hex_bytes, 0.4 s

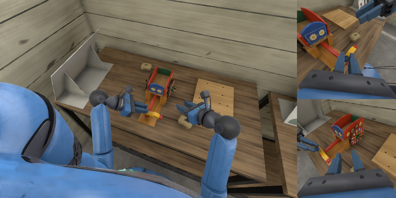R 159 526 329, -40 57 72, 87 0 49, 33. L -18 566 336, 81 57 13, 16 0 -99, 16. Base. Head 21 55. Camera 691, 0 82 57, 100 0 0

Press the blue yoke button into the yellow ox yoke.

800800800800800800A598077FE8787FF80D7FEFF3800800800800800
